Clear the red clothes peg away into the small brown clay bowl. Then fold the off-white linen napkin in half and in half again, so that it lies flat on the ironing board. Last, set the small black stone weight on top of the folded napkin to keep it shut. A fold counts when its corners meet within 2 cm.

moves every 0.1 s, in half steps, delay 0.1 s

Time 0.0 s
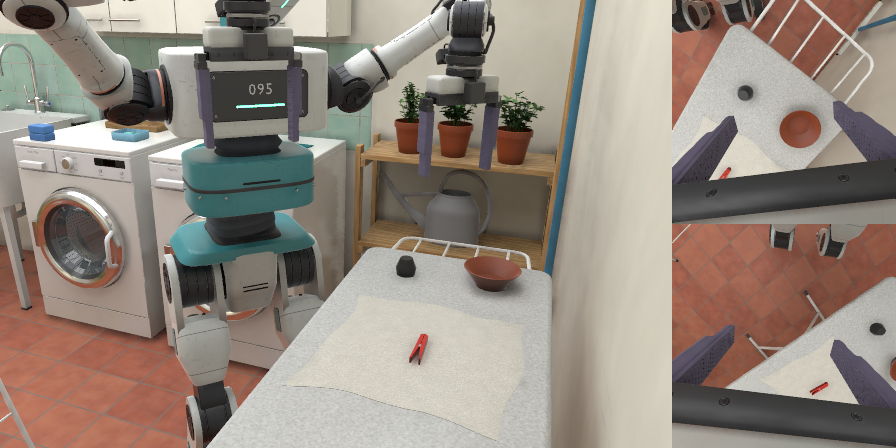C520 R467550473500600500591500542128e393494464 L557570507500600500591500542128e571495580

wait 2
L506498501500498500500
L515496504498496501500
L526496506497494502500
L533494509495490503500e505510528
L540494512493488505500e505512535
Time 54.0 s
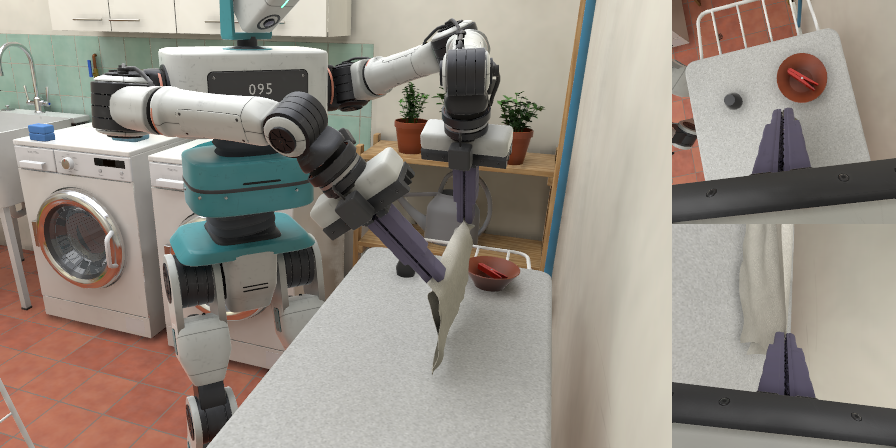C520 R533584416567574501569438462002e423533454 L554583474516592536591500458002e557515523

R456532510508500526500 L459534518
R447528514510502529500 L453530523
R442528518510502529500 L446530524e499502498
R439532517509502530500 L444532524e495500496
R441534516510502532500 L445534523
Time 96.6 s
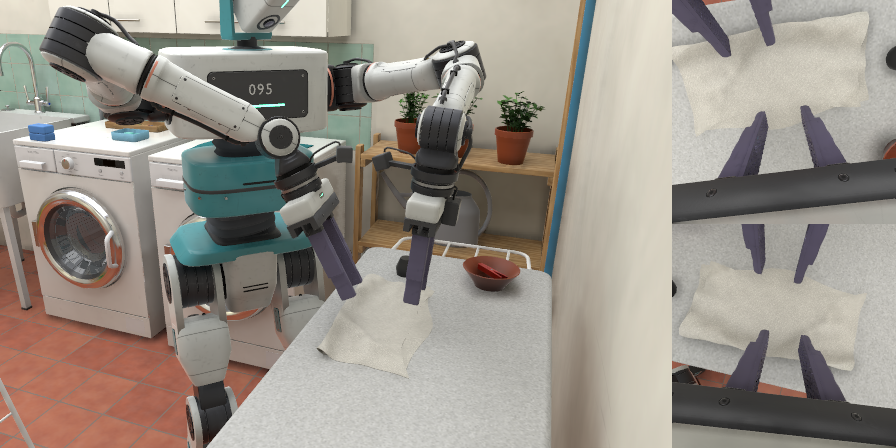C520 R508605453544589489476500403040e411512455 L532606451492600503530500595045e557523520

Re501498502
L500500500500500500500
hold
R500500500
R500504500 L500504500
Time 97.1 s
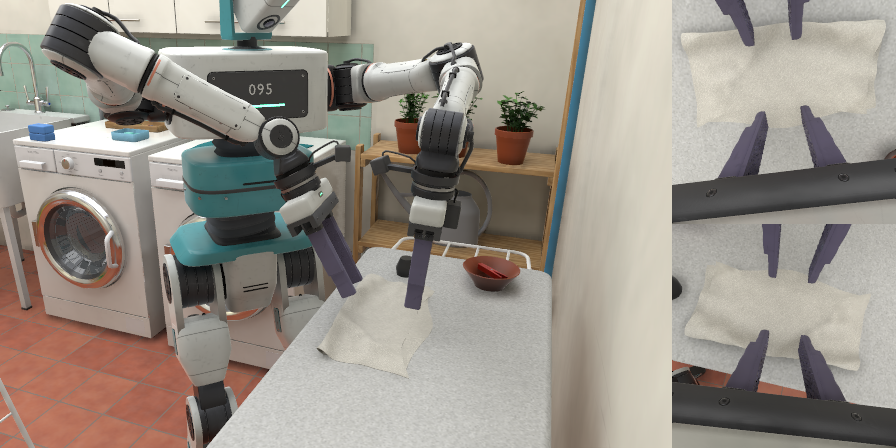C520 R508605455545588488476499403040e411511456 L532607449491600502523500597045e556524519

R500524500502498499500 L500522500
R502544499 L498542501
R503548498 L498550501
R502542499 L500544500
R500526500500498500500 L500524500
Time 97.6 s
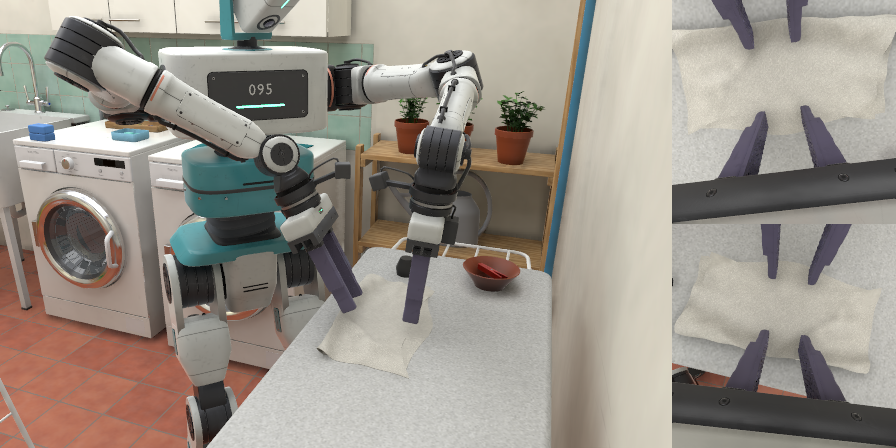C520 R508614455546588489477500403040e413517454 L532616449491600502523500597045e556529518

L500508500
hold
hold
hold
R502502499 L500502500
R502504499 L500504500
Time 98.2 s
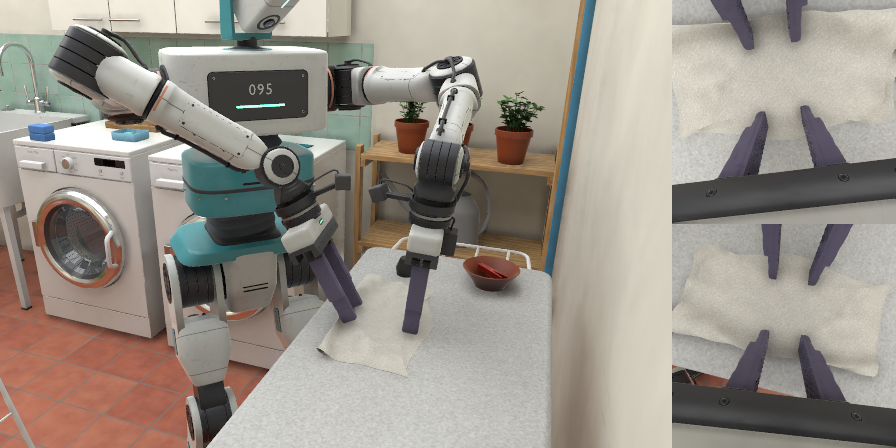C520 R508616455546588490477500403040e413518454 L532618449491600502523500597045e556530518

R503506501 L500506500
R503506501 L498508501
hold
L498508501500502500497
L498508501500502500490
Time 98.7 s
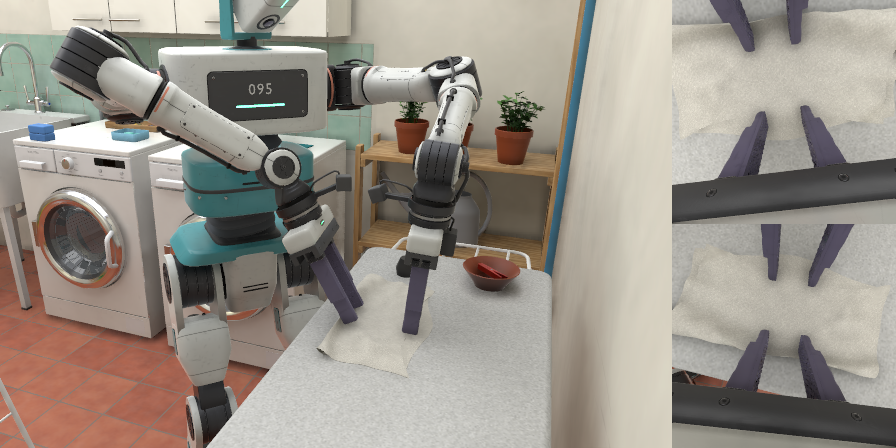C520 R509617455546588489477500403040e414518454 L532618449492600502524500597045e556530518

L500508500500500500497
hold
hold
L500508500501500502509
hold
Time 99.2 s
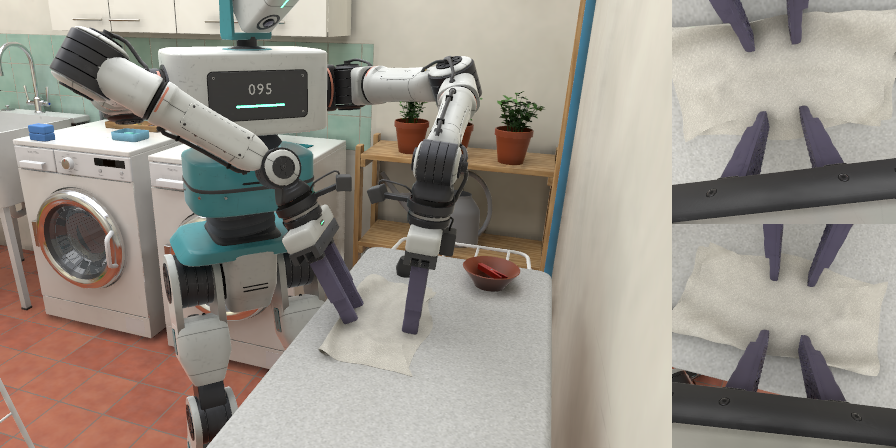C520 R509617455546588489477500403040e414518454 L532618449492600502524500597044e556530518

hold
R500506500501500502490 L499508503500500500490
R502506499501500502490 L499508503500500500490
R502506499500500500490 L499508503501500502490
R502508499
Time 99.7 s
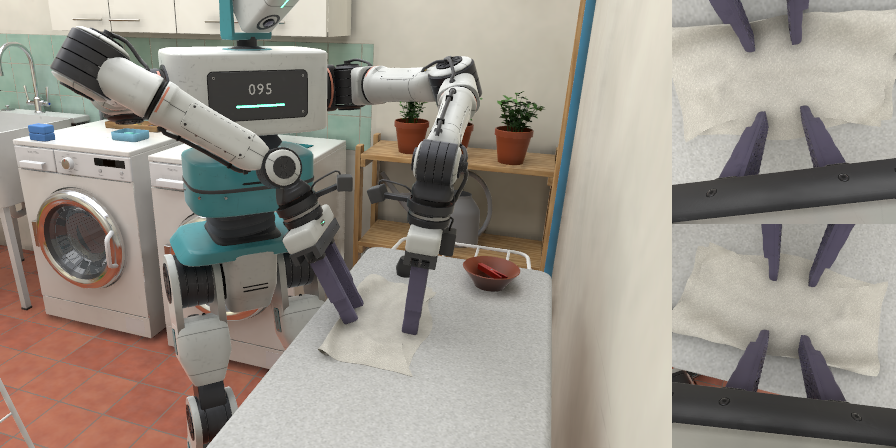C520 R509617455546588489477500403034e414518454 L532618449492600502524500597044e556530518

R500508500500500500490
R500508500501500502490 L500508500500500500490
R500508500501500502490 L500508500500500500490
R500508500500500500490 L500508500500500500490
R500510500 L500506500501500502490
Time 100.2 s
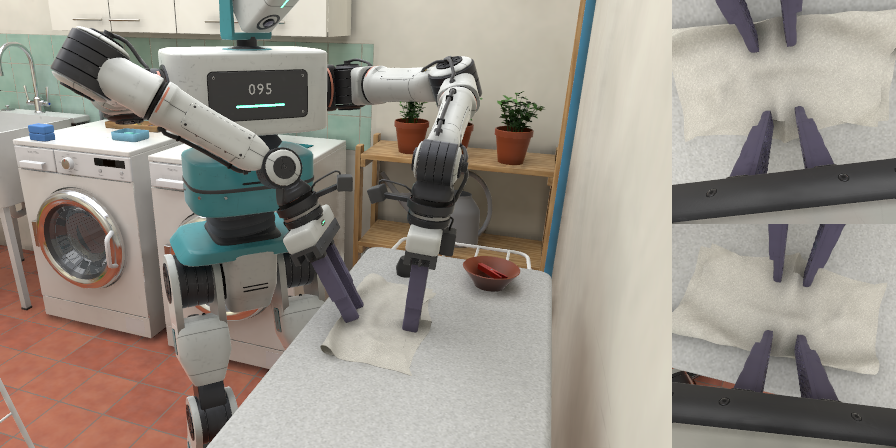C520 R509617455546588489478500403021e414519454 L532618449492600502523500597024e556530518

R499510498501502502490 L500506500501500502490
R499510498501502502490 L500508500500500500490
R500510500501500502490 L500508500500500500490
L500506500
L502506499500502500493
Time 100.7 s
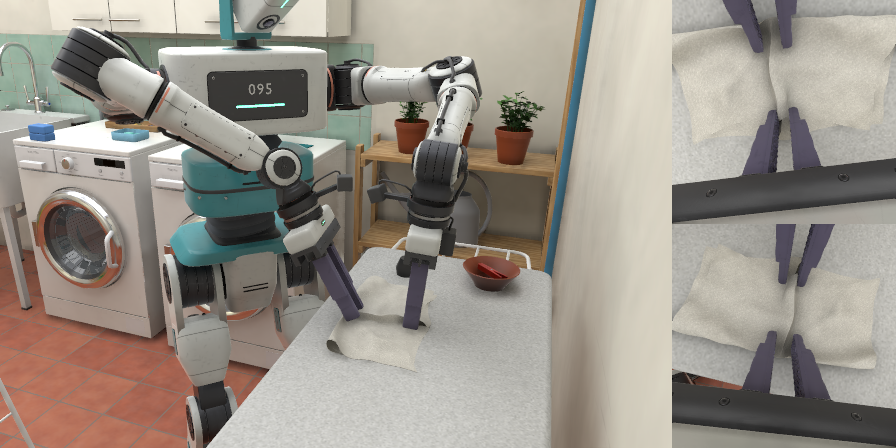C520 R509617455546588489477500403011e414519454 L532618449492600502523500597015e556530518

R497510499501500502494 L502508499500502500493
R497510499501500502495 L502506499500500500493
R498510497
hold
L502508499500500500495
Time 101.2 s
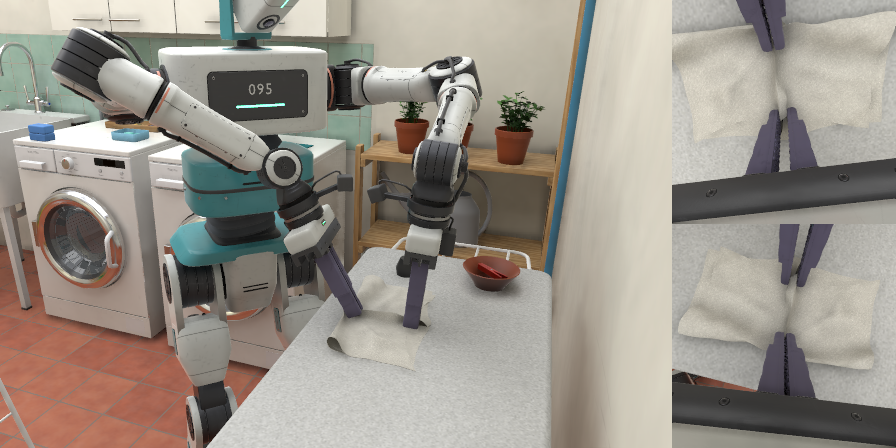C520 R509617455546588490477501403002e414519454 L532618449492600502524500597006e556530518

R498510497498500501495
L502506499
R499512498501500502500
hold
R498510497 L502508499
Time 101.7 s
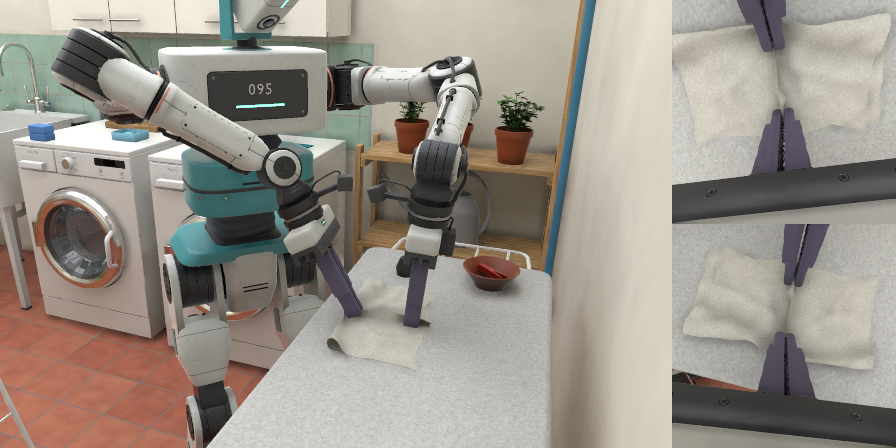C520 R509617455546588490477501403002e414519454 L532618449492600502524500597003e556530518

hold
hold
hold
hold
L502506499
hold
hold
hold
L500508500
hold
hold
L502506499
hold
hold
L500508500
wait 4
L502506499
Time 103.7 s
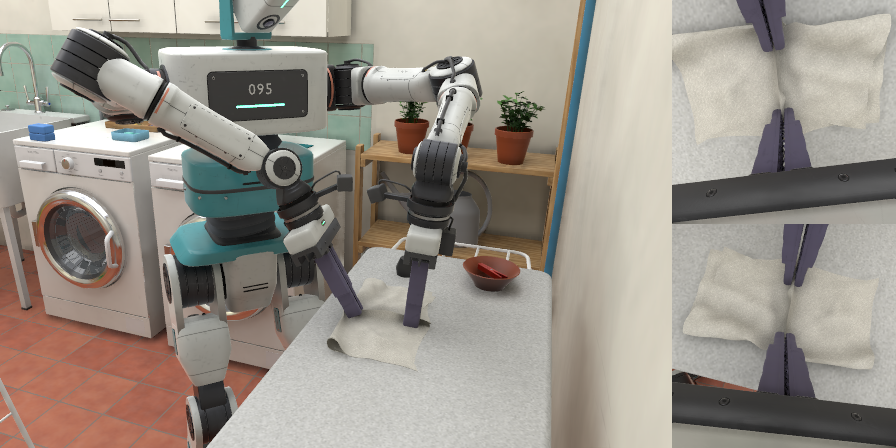C520 R509617455546588490477501403002e414519454 L532618449492600501524501597003e556530518

hold
L500508500
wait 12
R497488495495500503500 L501484497497500502500
R495464493489502505500 L499462496491500504500
R497440495486502505500 L500438493486500505500
R495428496482500505500 L498428494485500506500
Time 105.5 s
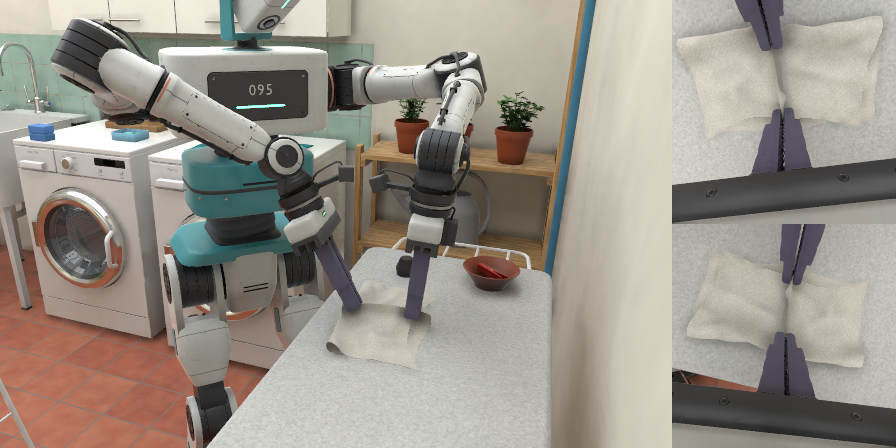C520 R509609454544588483476494403002e414513456 L531610448490599495524507597003e560526522

R494424492480500506500e501440526 L499424491483500504500e523460533
R494426487478500507500e503440529 L498426487482500505500e521462534
R490428478477500509500e503446529 L496428476477500509500e521472531
R489430469474502508500 L494430466474500508500
R486438459471502507500 L491436455471500507500
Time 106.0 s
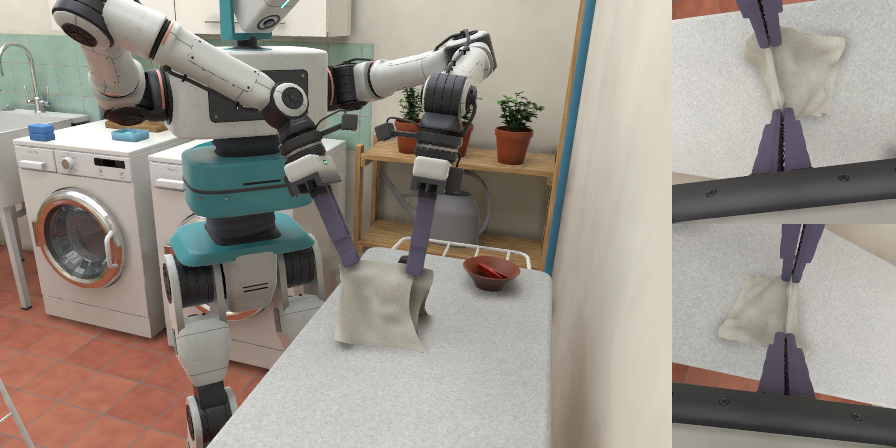C520 R507590450540585467477474406002e414500462 L530591444485596477523526594003e564519529

R486446451471500507500 L488444450471500507500
R488458457476500507500 L491456455477500506500
R490470468482500505500 L494472466483500504500
R495486482491500504500 L496486481489500502500
hold
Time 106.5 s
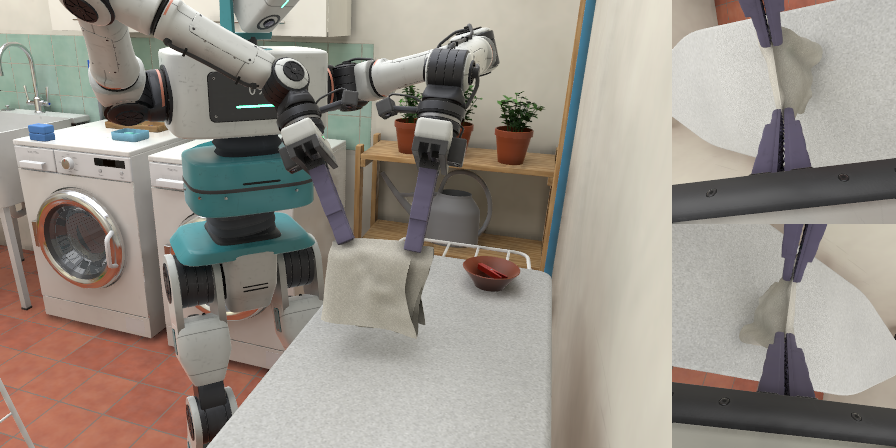C520 R504578439536578449479453414002e413492467 L528579433480588458521546586003e567517532

hold
hold
hold
hold
hold
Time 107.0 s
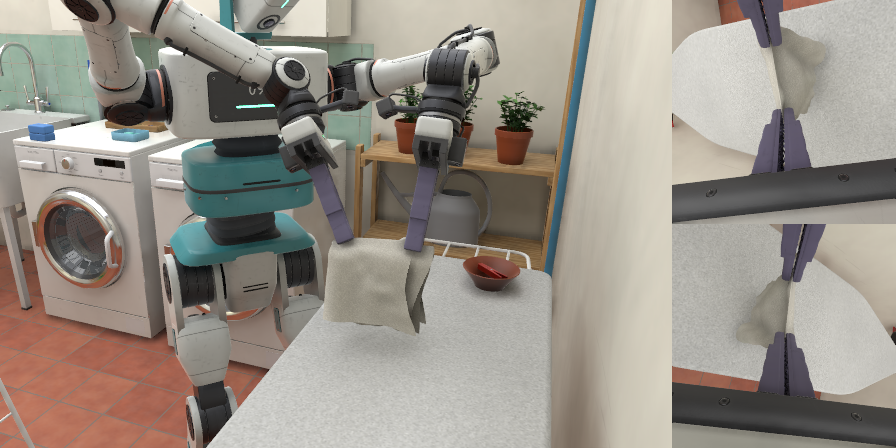C520 R504578439535578448479453414002e414492467 L528579433480588458521546586003e567517533

hold
hold
hold
hold
hold
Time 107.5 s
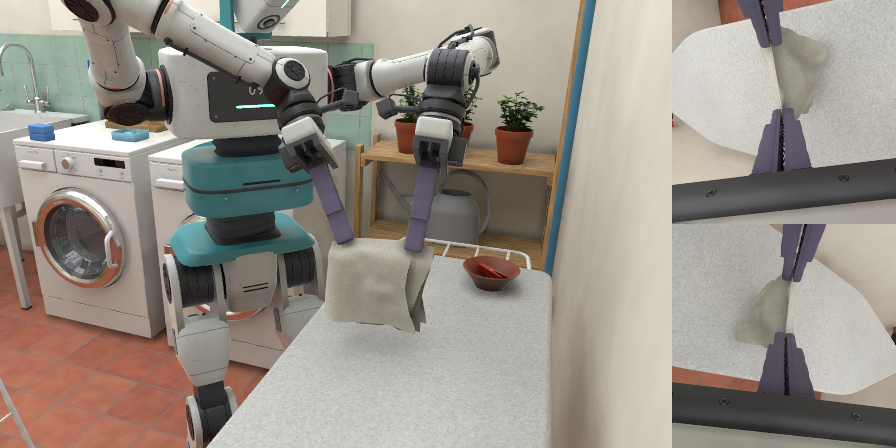C520 R504578439535578448479453414002e414492467 L528579433480588458521546586003e567517533

hold
hold
hold
hold
hold
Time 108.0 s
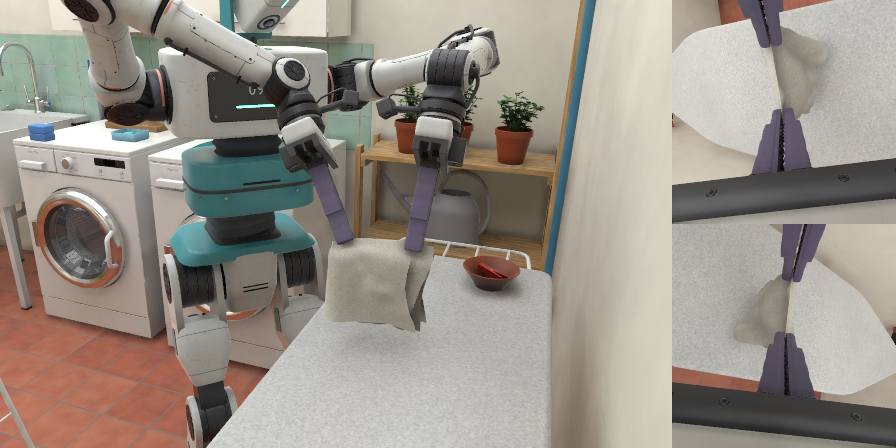C520 R504578439535578448479453414002e414492467 L528579433480588458521546586003e567517533

hold
hold
hold
hold
hold
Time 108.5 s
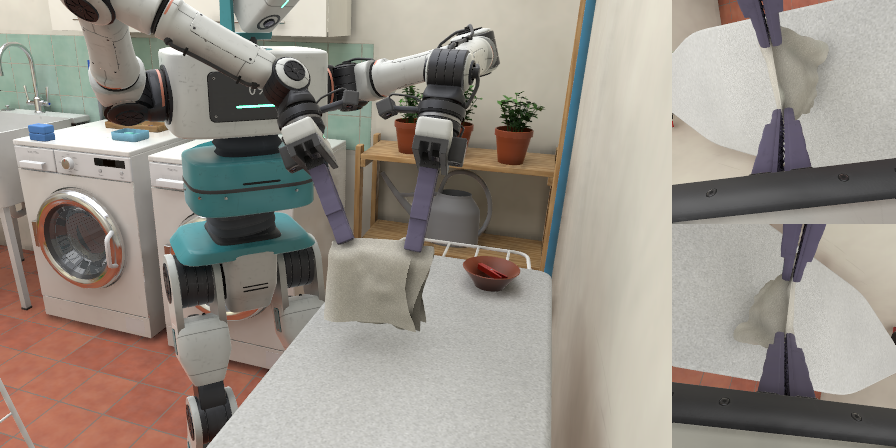C520 R504578439535578448479453414002e414492467 L528579433480588458521546586003e567517533

hold
R499516498 L501518494497498499500
R500530500502500499500 L501534494
R504532517503500498500e513506498 L507534514502498499500
R508526540506500498500 L511526538506498498500
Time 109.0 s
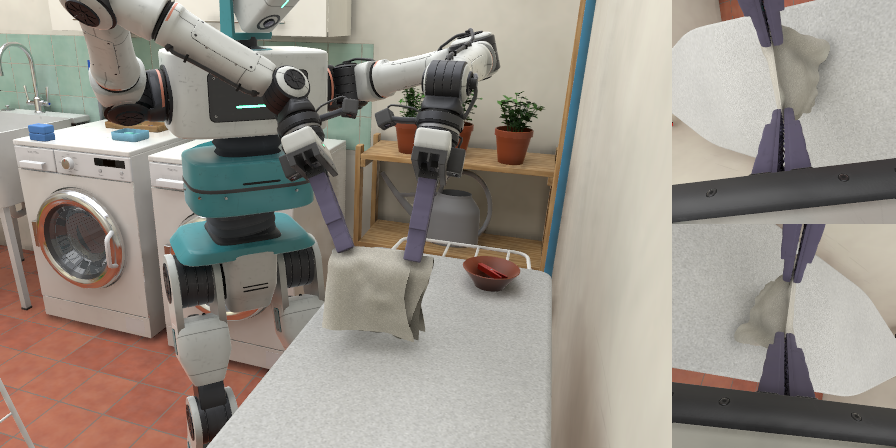C520 R505583440536578450479454414002e415494466 L528585434481588457520546586003e568519533

R512520553506500498500 L513520551508500497500e516490528
R513522554509500499500 L517522554509500496500
R514526556515500497500 L517526556514500495500
R514530560518500495500 L519530560518500495500
R516532562521500495500 L517532561521500495500
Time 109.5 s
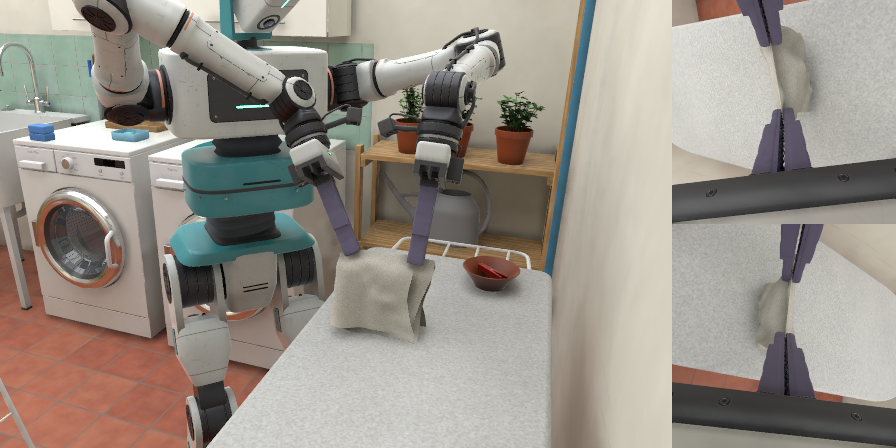C520 R508590455538582458478465409002e420496466 L532592449483593467522536591003e572518540

R514536560523500494500 L517534561523500494500
R514538560524500493500e509522489 L517538561526500492500
R514540560527500494500 L516540559526500492500
R513542559527500494500 L517542556527500494500
R513540554524500493500 L516542555527500494500
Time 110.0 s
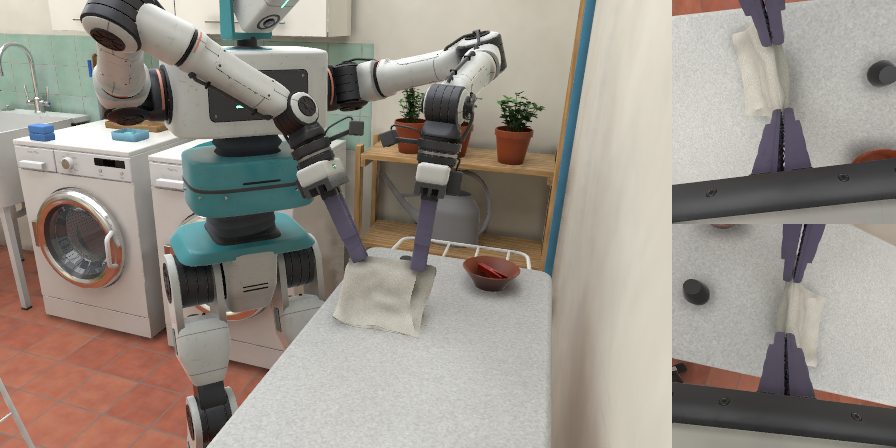C520 R512601471543587478476487404002e423504462 L536602465488599489523513596003e573520540

R511540548519500496500 L514540549520500494500e498502497
R509538542513500498500 L512538543511500495500
R509534538508500497500 L512534535508500497500
R508534533506500498500 L511532531506500498500
R505532528504500499500e519518499 L508530526
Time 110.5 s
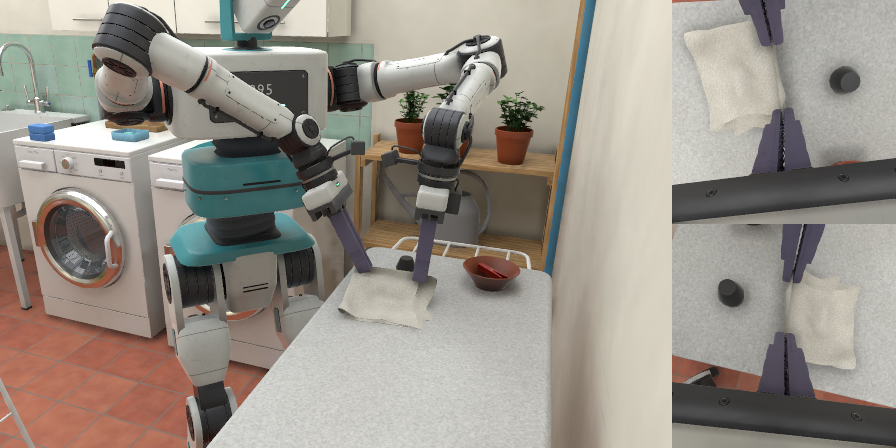C520 R515611482545588488476499403002e428512461 L538612476491600501523501597003e574522541

R504526519e518512502 L506526520502500499500
R502516513 L503514512
hold
L503502501
hold
R498500501503500501524
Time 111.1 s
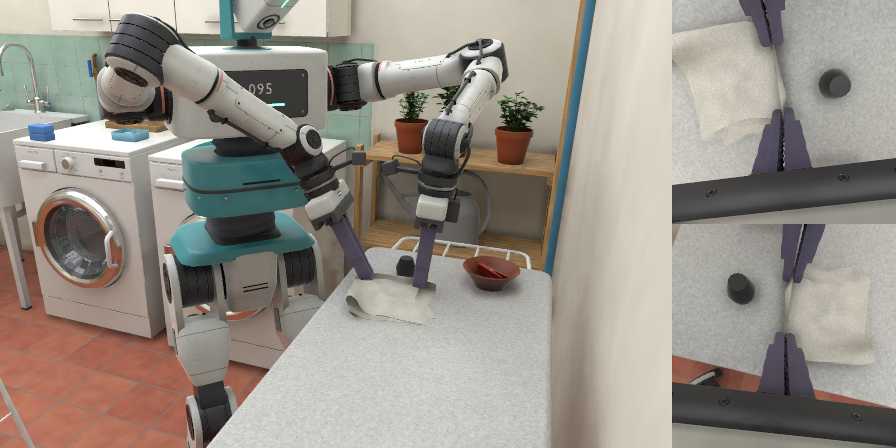C520 R516614485546588488476499403002e430514461 L539615479491600501523501597003e575523543

hold
hold
R498502501500500500500
hold
hold
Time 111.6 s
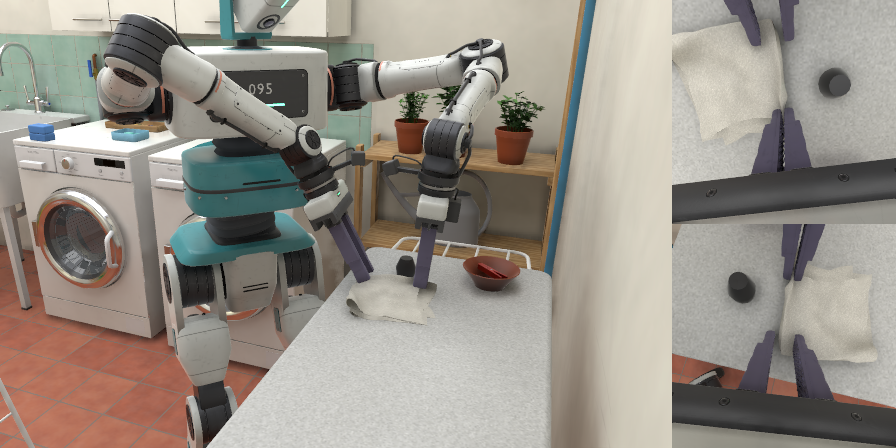C520 R515614485546588489476500403026e430514461 L539615479491600501523501597003e575523543

hold
hold
R502486499 L500502500489500502500
R503472498500498500500 L498502501477500506500
R502468496 L497500502471500507500
R500472493 L497500499468500510500
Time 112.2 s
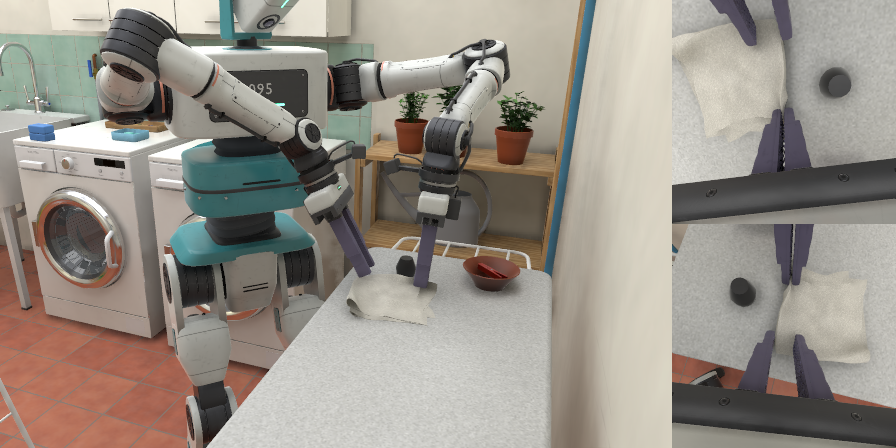C520 R516610485546588489477500403026e429512461 L539615479489599490523512597003e577524548

R497484485 L499500498468500510500
R495498479 L498500501470500509500
R495514479 L498502501476500507500
R497528485e502512496 L500500500482500505500
R499536491
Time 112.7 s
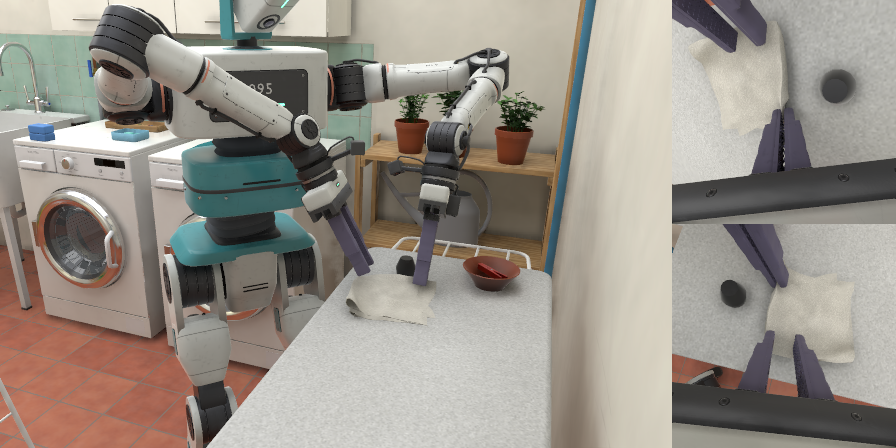C520 R515610480546588489477500403026e426512460 L539615479482591462521541589003e584529568

R499536498
R499522498 L499502498500500500500
R499504498
R499478498
R499456496
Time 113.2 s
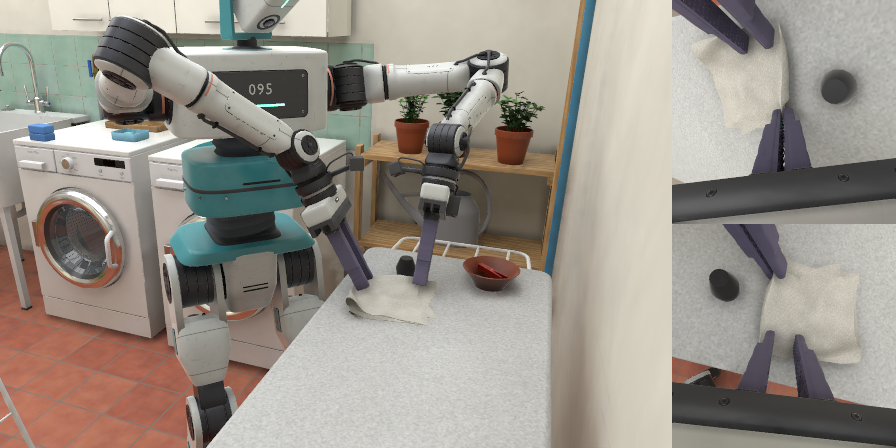C520 R514613480546588489477500403026e426514459 L539615479482590461521542588003e584530568

R498450494
R499456496e486470507
R501474497
hold
L500500500
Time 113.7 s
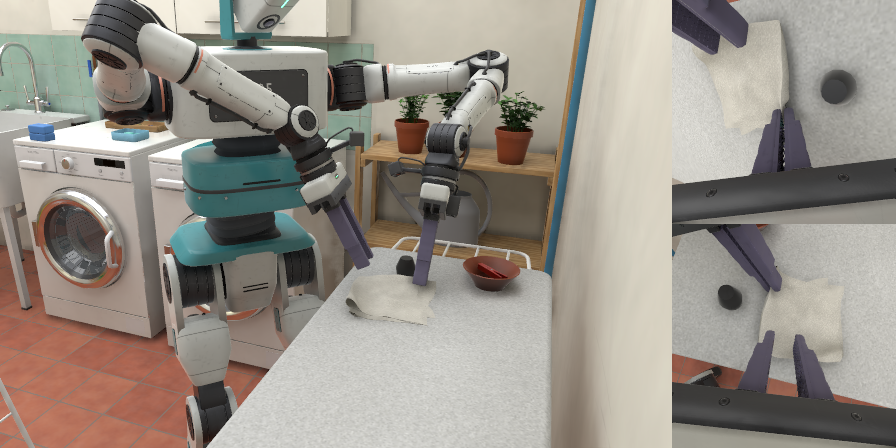C520 R514604479546588489477500403026e423508460 L539615479482591462521542588003e584530568

hold
R502500496500498500474
R518500480500492500500
R537502462500486500500
R553502450500482500500
R558502443500478500500
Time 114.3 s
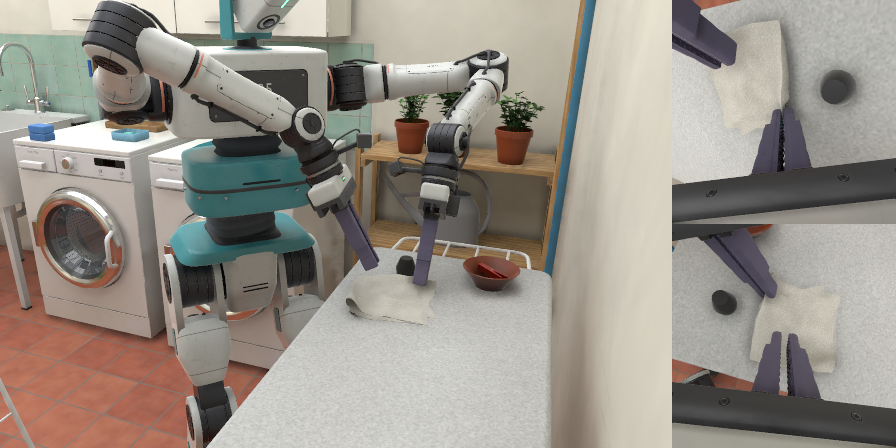C520 R520605473546588493484500401000e425513459 L539615479482591462521542588003e584530568

R560504442500478500500
R561506447500480500500
R561514458499488498500
R558522468
R550526478
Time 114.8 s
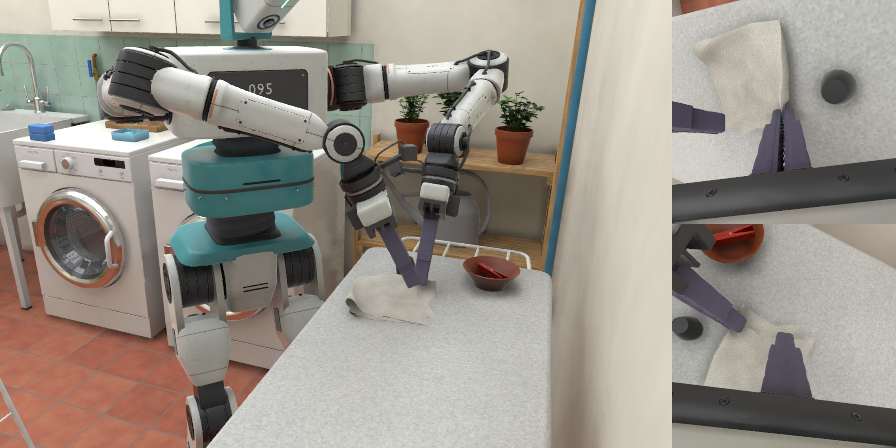C520 R537607460546589501500501400000e435528459 L539615479482591462521542588003e584530568

R538528484
R520532491
R505532497
R499520498
hold
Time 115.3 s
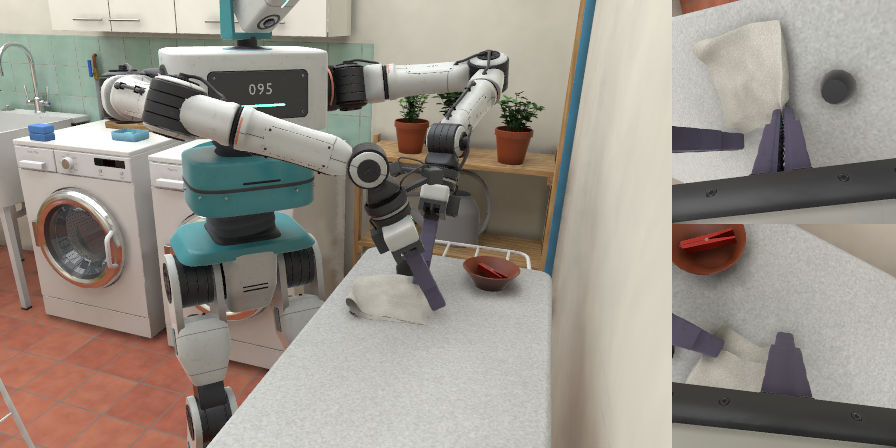C520 R544615457547588500500500400000e440535462 L539615479482591462521542588003e584530568

R500500500
hold
hold
R502504499
R502508499
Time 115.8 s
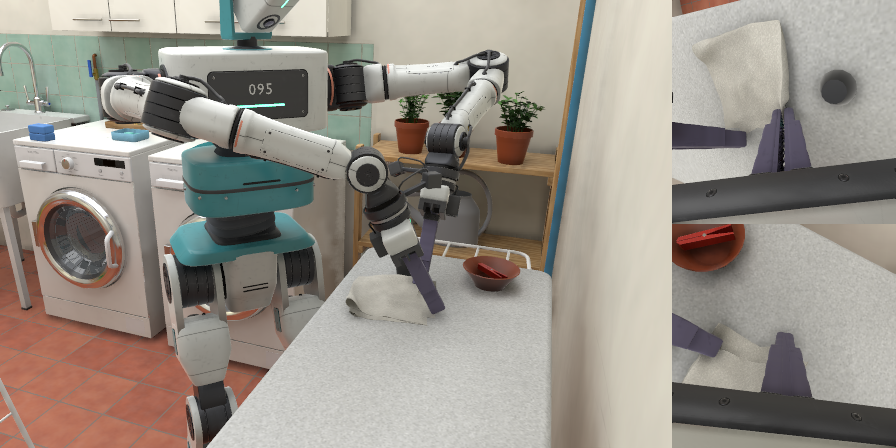C520 R544615457547588500500500400000e440535462 L539615479482591462521542588003e584530568

R500508500
hold
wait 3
R501502502
R503504501
hold
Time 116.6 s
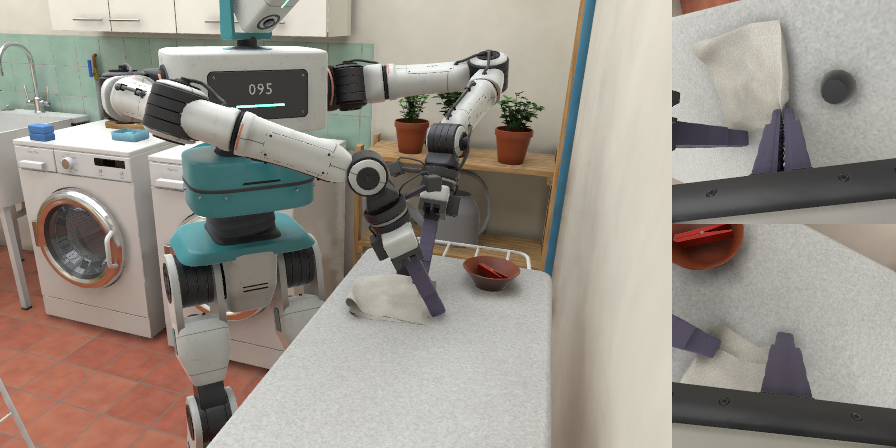C520 R544617457547588500500500400000e440536462 L539615479482591462521542588003e584530568

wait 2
R499506498
R497504495
R493506490
R492506488
R491508487
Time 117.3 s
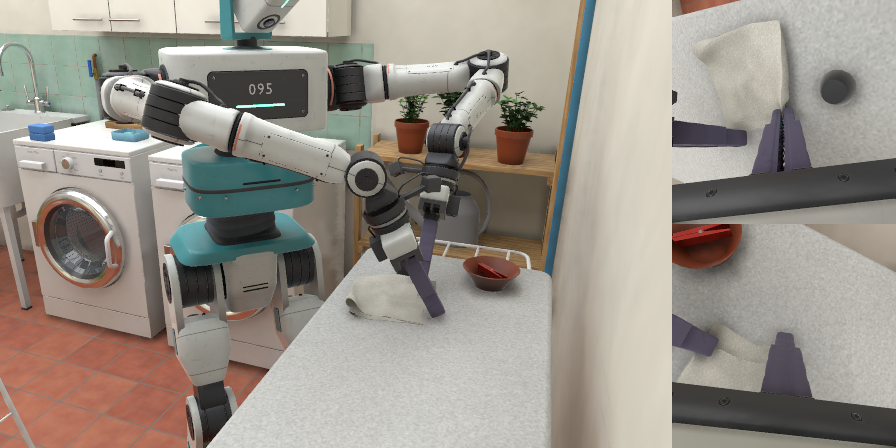C520 R543617456547588500500500400000e439536461 L539615479482591462521542588003e584530568

R491508487
R490508485
R490510485
R491510487499500503500
hold
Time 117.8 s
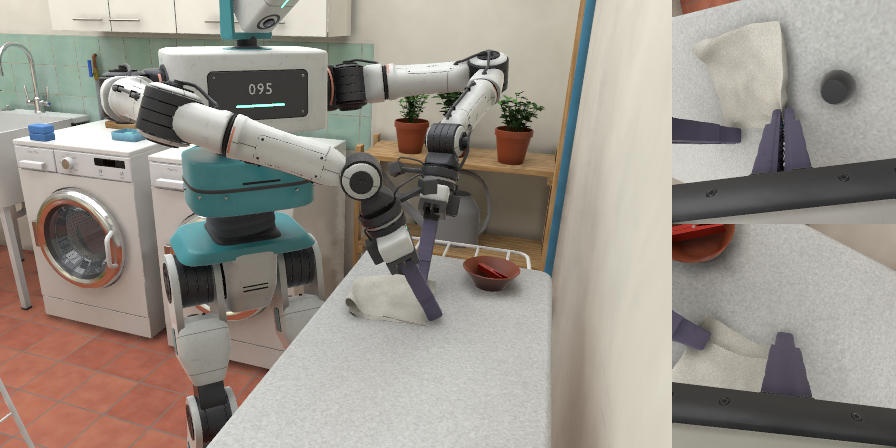C520 R542617453548588500500500400000e438537460 L539615479482590461521542588003e584530568

hold
hold
R494488495
R488476489
R482468484498500501500
R471468479
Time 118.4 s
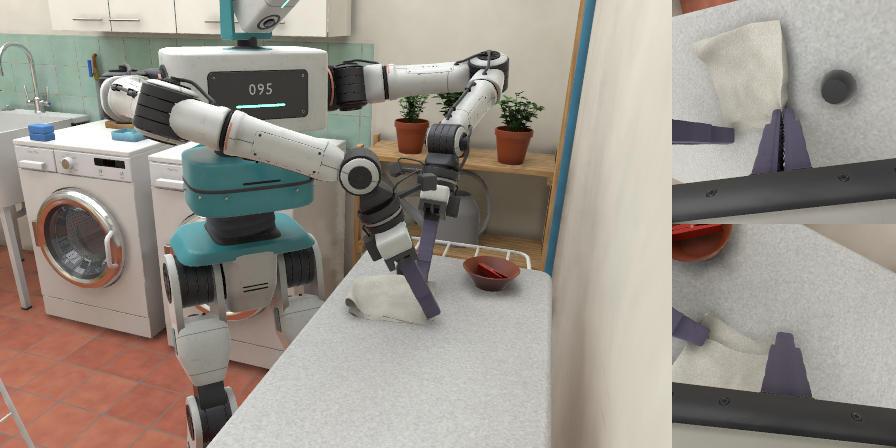C520 R540613451547588500500500400000e435534459 L539615479482591462521542588003e584530568

R464470469
R462476465
R468480471
R475484478
R488492489
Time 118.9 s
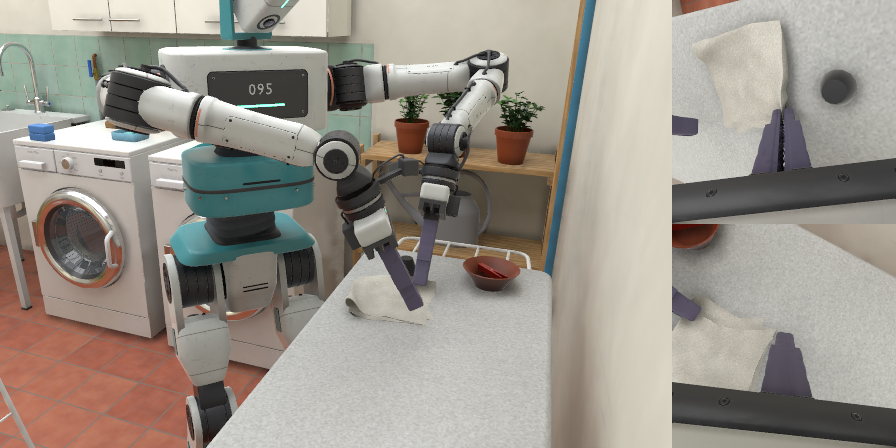C520 R531606443546589499500499400000e427530455 L539615479482591461521542588003e584530568

hold
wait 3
L500500500500500500521
hold
hold
hold
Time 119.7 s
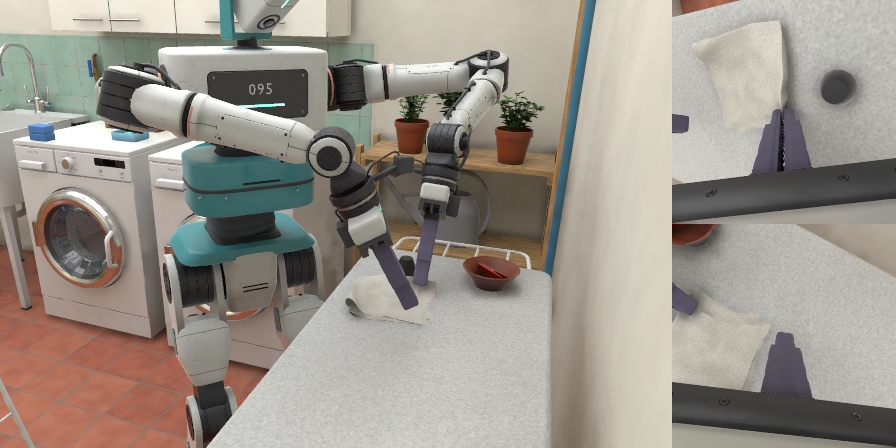C520 R530606443546589500500500400000e426530455 L539615479482591462521542588007e584530568

hold
hold
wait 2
L504478499497498492500
L508458497494494485500
R497500499 L511464480495496489500
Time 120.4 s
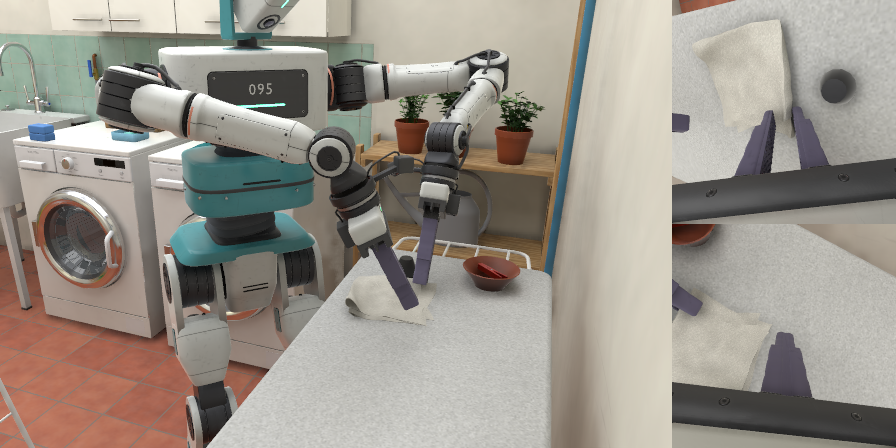C520 R530606443546589500500500400000e426530455 L540612479486591460522542588024e584528569

L513484469
L510496476
hold
L500500500
hold
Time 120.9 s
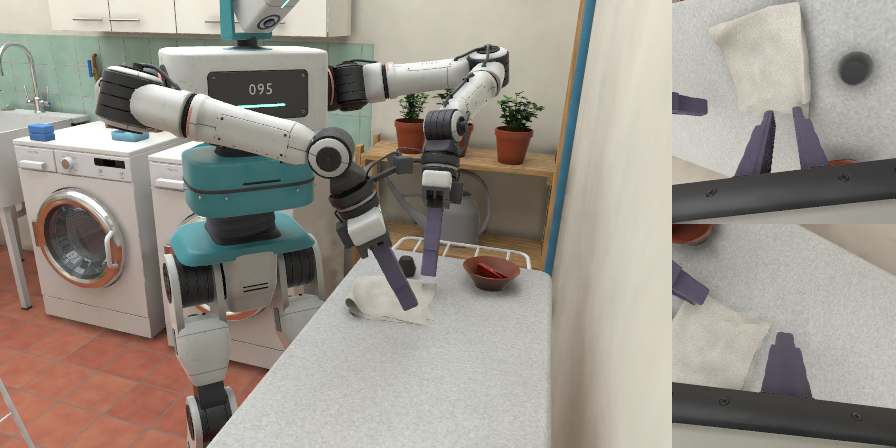C520 R530606442546589500500500400000e426530455 L542608475489590459522543588024e583527566

hold
hold
L500500500500500500476
hold
hold
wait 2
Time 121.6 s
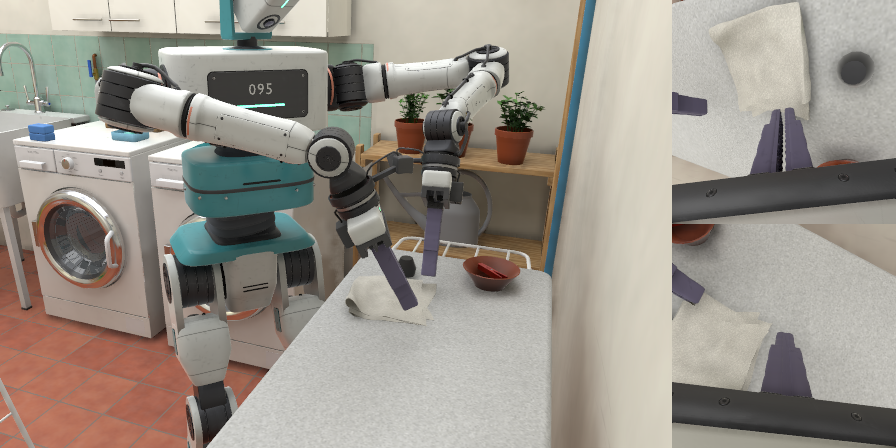C520 R530606442546589500500500400000e426530455 L542608475489590459522543588000e583527566

hold
L500508500
L499524498502498499500
L499536496
L499536496e496508481
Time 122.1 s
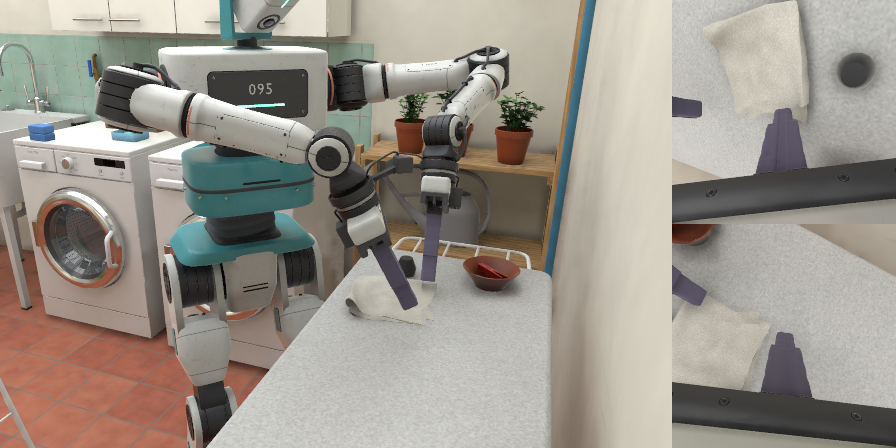C520 R530606442546589500500500400000e426530455 L542613474490591459521542588000e583528564

L499526498499500498500e498502489
hold
L499500498
hold
hold
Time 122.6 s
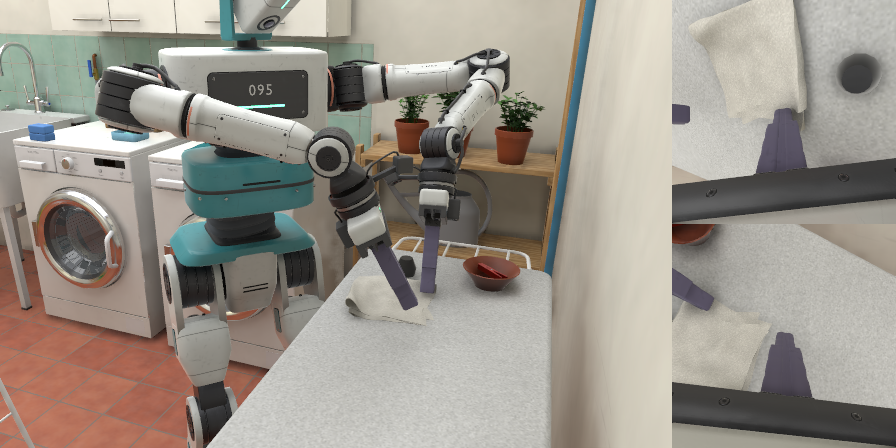C520 R530606442546589500500500400000e426531455 L542616474491591459522542588000e583529562

hold
R516504513500504500500 L500502500
R534506528500508500500
R544508536500510500500 L503502501501500502500
R545510535500510500500 L504504499
R539514532500508500500
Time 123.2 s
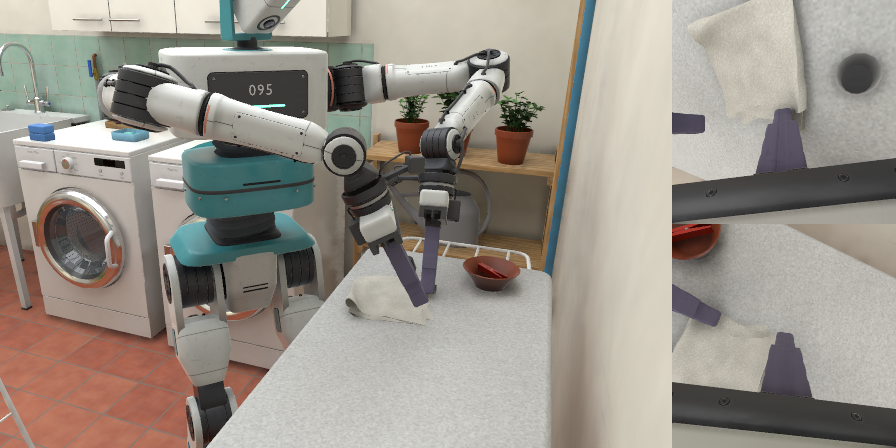C520 R537607449546589497494500400000e434530459 L542617474490591459521542588000e583529562

R531518527501506497500
R518524516
R508530512500500500500
R505530507
R505526507
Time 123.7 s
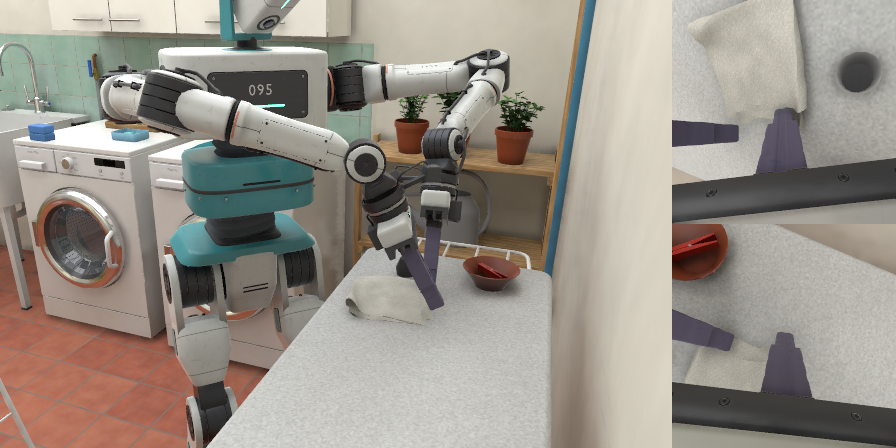C520 R543613454546588496490500400000e439533461 L542617474490591459521542588000e583529562

R502518503
R500506500
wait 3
R500502500 L502504499
R502504499
hold
R502506499
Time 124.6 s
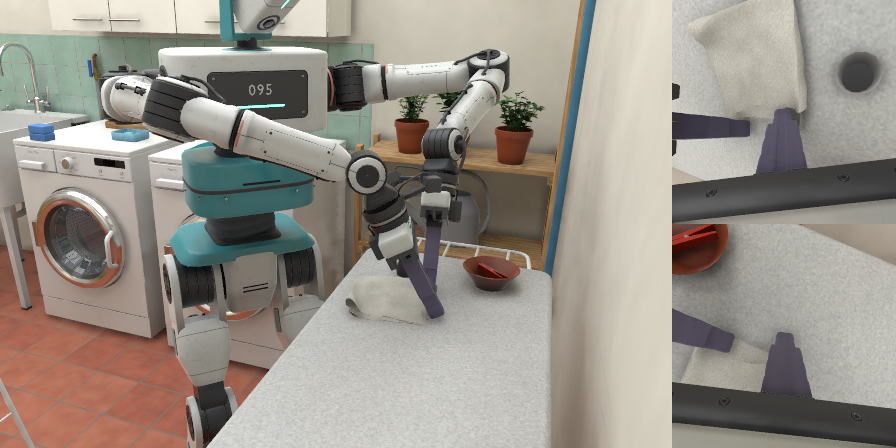C520 R543617455547588496491500400000e440535462 L542617474490591459521542588000e583529562

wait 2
R501506497
R497506492
R494506487
R492506484
R492508484
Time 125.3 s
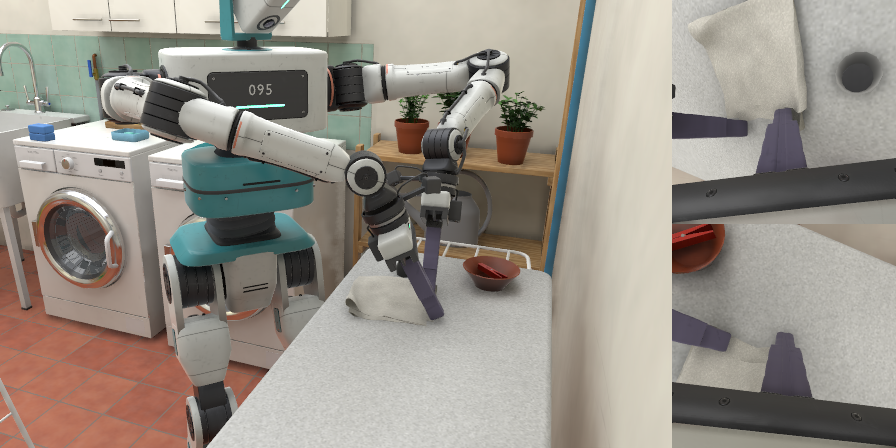C520 R543617453547588496491500400000e439536461 L542617473490591459521542588000e583529562

R492508484
R490508482
R489510483
R490510485
hold
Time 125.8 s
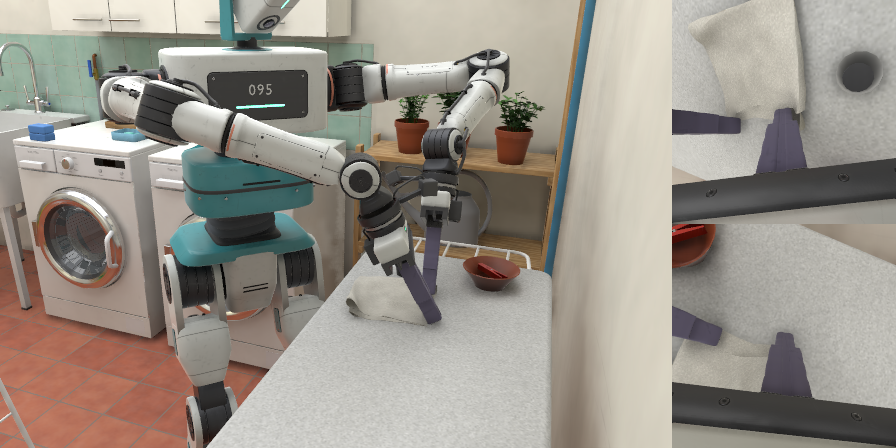C520 R541617451547588496491501400000e438536460 L542617473490591459521542588000e583529562

hold
hold
R495484493
R488466486498500504500
R475458478 L501504502500502500500
R458464466498500501500
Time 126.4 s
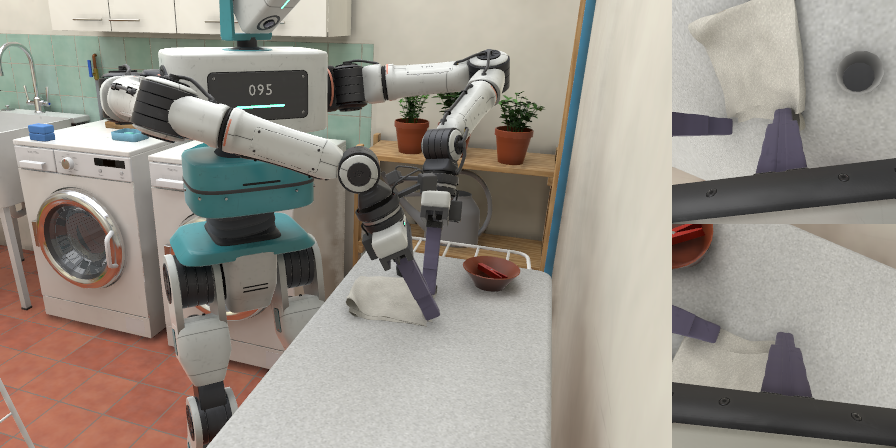C520 R540613449546589496491500400000e436534460 L542617473490591459521542588000e583529562

R454472464
R462480473
R480490485
hold
hold
